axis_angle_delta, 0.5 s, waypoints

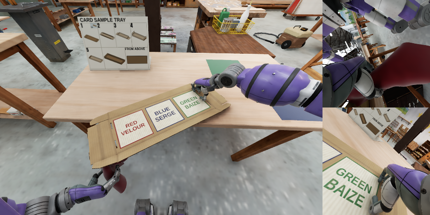R 608 -181 839, 0 0 -100, 89 46 0, 27, tips 16 18 106, 17 76 107, 6 44 73, -10 41 65. L 242 213 756, 90 -28 -33, 30 95 0, 28, tips 16 -24 124, 21 -66 126, 4 -67 125, -13 -72 122. Base. Camera 172 3 1273, 62 3 -78, 4 -100 0

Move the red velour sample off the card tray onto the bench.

right position: -0.1 0.0 -0.2; rotation: -0.20 0.97 -0.14 0.2; gripper: 2.8; thumb: 0.0 0.0 0.1; index: 0.0 0.1 0.1; middle: 0.0 0.0 0.0; ring: 0.0 0.0 0.0
left position: 0.0 0.0 0.0; gripper: 1.2; thumb: -0.1 -0.7 0.0; index: 0.0 1.2 0.0; middle: 0.0 0.8 0.0; ring: 0.0 1.2 0.0
base: 0.0 0.0 0.0
